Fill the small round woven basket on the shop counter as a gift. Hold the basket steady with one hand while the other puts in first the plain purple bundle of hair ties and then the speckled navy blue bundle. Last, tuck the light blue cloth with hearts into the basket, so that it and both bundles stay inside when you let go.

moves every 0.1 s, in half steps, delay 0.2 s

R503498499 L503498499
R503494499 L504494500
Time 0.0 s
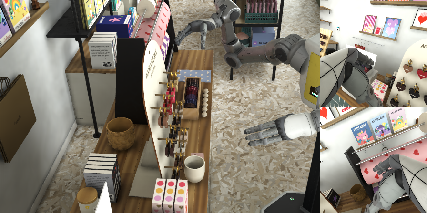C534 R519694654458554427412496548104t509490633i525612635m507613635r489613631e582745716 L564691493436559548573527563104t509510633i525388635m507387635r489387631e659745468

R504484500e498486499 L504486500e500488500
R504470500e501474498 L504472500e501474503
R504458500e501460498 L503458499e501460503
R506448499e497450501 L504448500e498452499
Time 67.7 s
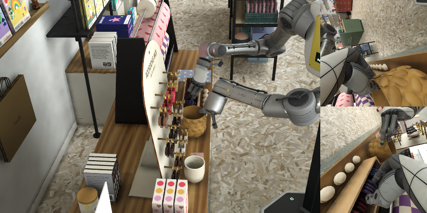C534 R522769665458591505489501401018t514525635i516572636m507547580r489543571e626730711 L531763624441558556424483438000t516462635i518447635m507453570r489455562e607700534

Rm500500496r500500497
Rm500500497r500500497 Lm500499499r499499499
hold
hold
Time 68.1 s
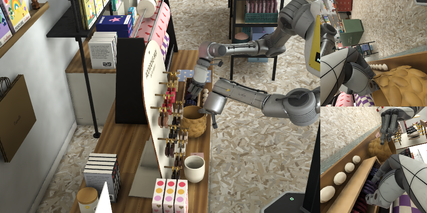C534 R522769665458591505489501401017t514525634i517570635m507547577r489544568e626730711 L531763625441558556424483438000t516462635i518447635m507452568r489454561e607700534

hold
R503494499
R503480499
R502458501t500506499m500500499r500501499
R504436500e488482516
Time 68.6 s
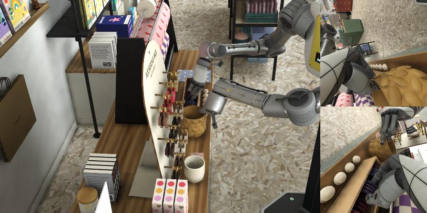C534 R522769665458591505489501401016t514526634i517570635m507547575r489544566e626729712 L531763625441558556424483438000t516462635i518447635m507451568r488453560e607700534

R504424498e482480517
R504426498
R501444498 Lt502486496i501507498
R503472499
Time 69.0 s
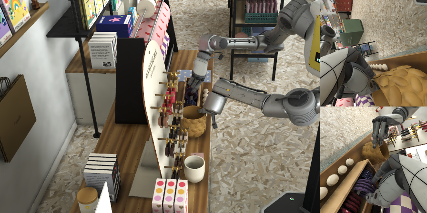C534 R522756665458591505489501401015t515527634i517570635m507547574r489545565e624725716 L531763625441558556424483438000t516462635i518447635m507451568r488453560e607700533

hold
hold
R503498499
R501492491501498498500
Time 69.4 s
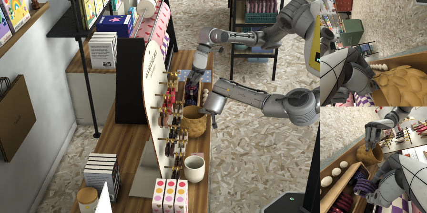C534 R522751665458591505489501401015t515528634i517570635m507547574r489545565e623723717 L531763625441558556424483438000t517461634i518446635m507451568r488453560e607700533

R496482476500498496500
R491468454501496491500
R487456435502496485500
R486452422505494482500
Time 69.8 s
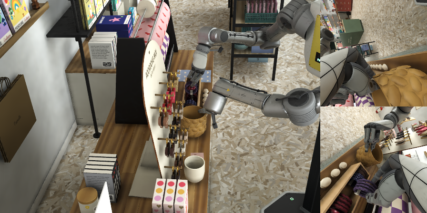C534 R522750663459591505490501400015t515528634i517570635m507547574r489545565e620723717 L531763625441558556424483438000t517461634i518446635m507451568r488453560e607700533

R486452410504492479500
R486460403503490476500e376478471
R487474397504490474500
R491486395506490473500
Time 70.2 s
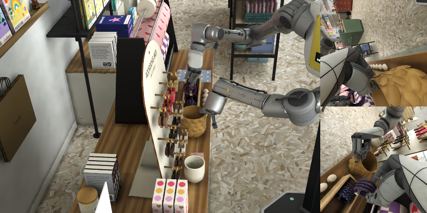C534 R519741648471595506495505400015t515528634i517570635m507547574r489545565e600718716 L530763625441558556424483438000t517461634i518446635m507451568r488453560e607700533

R493498396506490473500
R495512407506492475500
R499528423507494481500
R503540447508496488500
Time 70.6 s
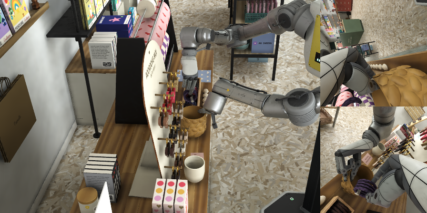C534 R517739627489599509503510401014t515528634i517570635m507547574r489545565e575714706 L530763624441558556424483438000t517461634i518445635m507451568r488453560e607700533

R504546472509498496500e482522465
R503548488510498499500
R504546493509500501500
R506546499509500501500
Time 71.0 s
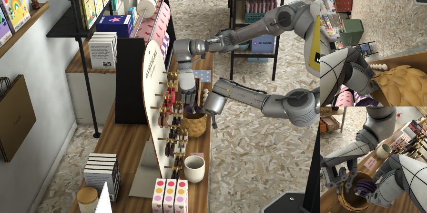C534 R517746616499599516507516402014t515528634i517570635m507547574r489545565e565715697 L530763624441558556424483438000t517461634i518445635m507451568r488453560e607700533

R507546504508500503500
R508542510506500502500
R510536514503500502500
R511530516
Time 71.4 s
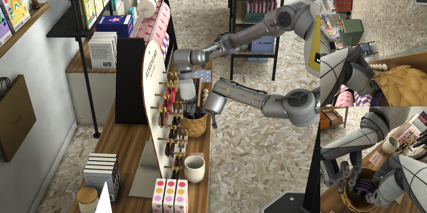C534 R517756615499597523508523403014t515528634i517570635m507547574r489545565e566718694 L530763624441558556424483438000t517461634i518445635m507451568r488453560e607700533

R510524514
R508516510
Lt502487495
hold
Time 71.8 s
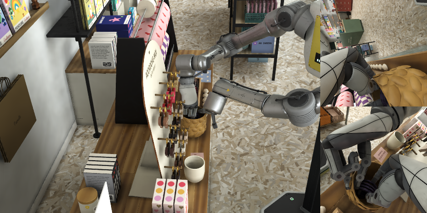C534 R518764619498597524507524403014t515528634i517570635m507547574r489545565e570720696 L531763625441558556424483438000t517461634i518445635m507451568r488453560e607700533

hold
Rt500502500i500498500
Rt500499500i500499500
Ri500501500
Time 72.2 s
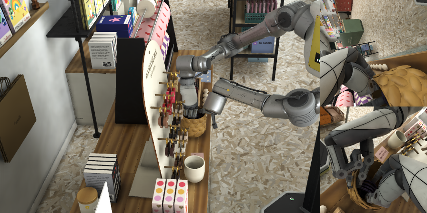C534 R519765619498597524507524403014t515528634i517570635m507547574r489545565e570720697 L530763624441558556424483438000t517461634i518446635m507451568r488453560e607700533

Rt500499500
Rt500499500i500502500
hold
Rt500497500i500503500
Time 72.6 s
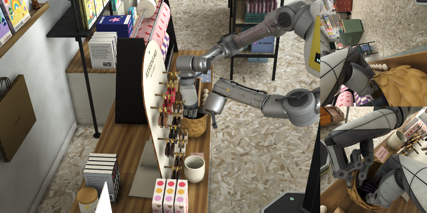C534 R519765619498597524507524403017t515526634i517572635m507547574r489545565e570720697 L531763625441558556424483438000t517461634i518446635m507451568r488453560e607700533

hold
hold
Rt500500499i500502500m500500502r500499503
R502490494t500501500m500500504r500499504
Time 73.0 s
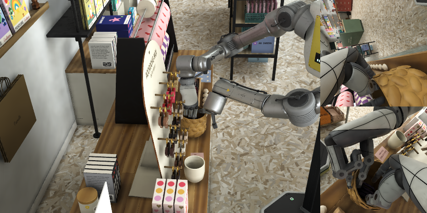C534 R519764619498597524507524403021t514524634i517575635m507547574r489545565e570720697 L531763625441558556424483438000t517461634i518446635m507451568r488453560e607700533

R500474486502500501500m500500505r500499504
R496460481r500500503
R494454480498500499500r500500502e476492482
R494450487494500498500m499500501e485492490
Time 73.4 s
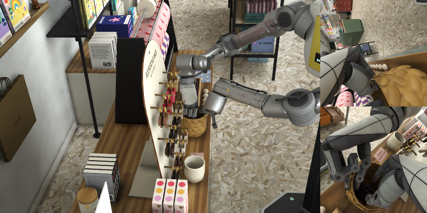C534 R518760617498597525507525403021t514525634i517577635m507547579r489544570e567719695 L531763625441558556424483438000t517461634i518446635m507451568r488453560e607700533

R500444493487500499500t500499500
R505446515482502505500
R512454545483506515500
R517468575489510524500
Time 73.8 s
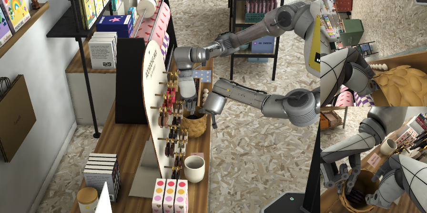C534 R517751615498598519507519402021t514524634i517577635m506547580r489544571e566718695 L530763624441558556423483438000t517461634i518446635m507451568r488453560e607700533

R522484592495512530500e595502570
R523494598500514533500e607508563
R524498600505514534500e617510555
R522510597506514532500e620512543
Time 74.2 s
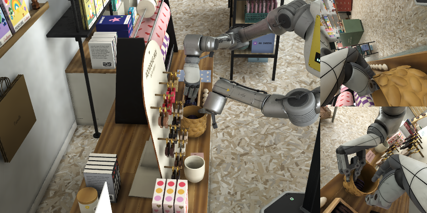C534 R519746630482598512498512401022t514524634i517577635m506547580r489544571e580716708 L531763625441558556424483438000t517461634i518446635m507451568r488453560e607700533

R516532593505514529500
R512552579505510522500
R506564554504504512500
R503564533
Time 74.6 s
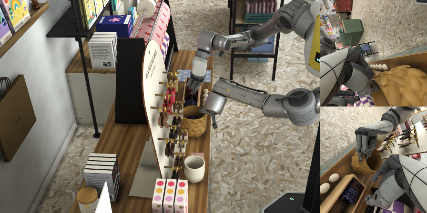C534 R522749650463591517485512402022t514524634i517577635m506547580r489544571e605719717 L531763625441558556424483438000t517461634i518446635m507451568r488453560e607700533

R500554519501500503500
R500538512
R502526504
R504518500
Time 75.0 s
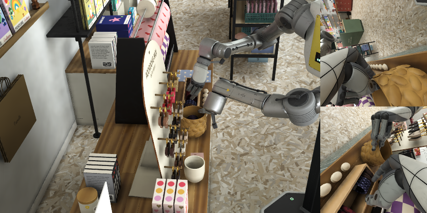C534 R521762656460590518484513402022t514524634i517577635m506547580r489544571e616722717 L530763625441558556424483438000t517461634i518446635m507451568r488453560e607700534

R504514500
R505508503i499501500
R504506509
R501504513e503502499 Lt501486496
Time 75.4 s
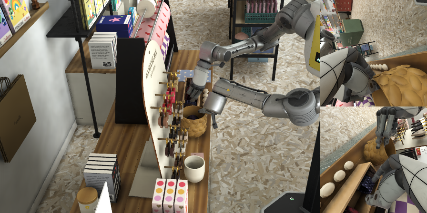C534 R522765657459590518484512402022t514524634i516576635m506547580r489544571e618724716 L531763624441558556424483438000t517461634i518446635m507451568r488453560e607700534

R503502514
R505500515
R505498515
R505498515 Lt501486495
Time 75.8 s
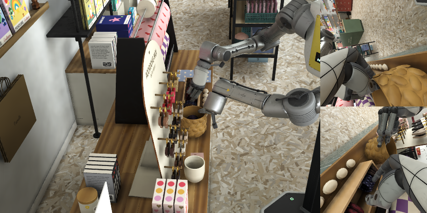C534 R522766659459590518484512402022t514524634i516578635m506547580r489544571e619723717 L531763625441558556424483438000t517461634i518445635m507451568r488453560e607700533

R505498515 Lt501487495
R505498515 Lt501487495
R505500515i501499500 Lt501487495
R504496512 Lt501486496
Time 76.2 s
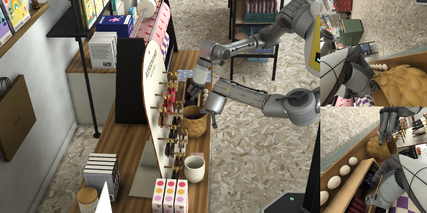C534 R522766662460590518484513402022t514524634i516578635m506547580r489544571e620722718 L531763624441558556424483438000t517461634i518445635m507451568r488453560e607700533

R503488507500500500500 Lt501486496
R502484494494498501500 Lt501486496
R500484481490496501500 Lt501487495
R497488475487494501500i499500500 Lt501487495
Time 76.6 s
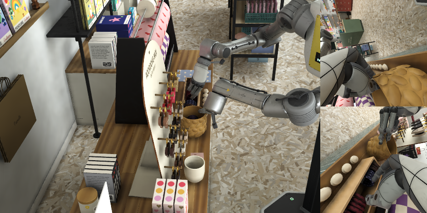C534 R522765664460590518484512402022t514524634i517577635m506547580r489544571e621721719 L531763625441558556424483438000t517461634i518445635m507451568r488453560e607700533

R497492472485492502500 Lt501487495
R500496478486494503500 Lt501487496
R502498489 Lt501486496
Lt501486496
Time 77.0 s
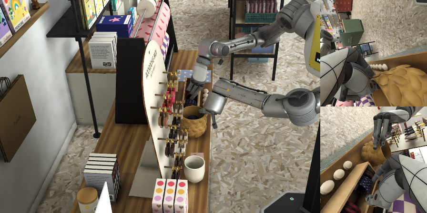C534 R521763658458590506489502401022t514524634i516577635m506547580r489544571e620721719 L530763624441558556424483438000t517461634i518445635m507451568r488453560e607700533

Lt501486495
Lt501487495
Lt501487495
R504498498t500498500i500502500 Lt501487496
R503506492498498499500 Lt501487496
R501516484t500499500 Lt501487496
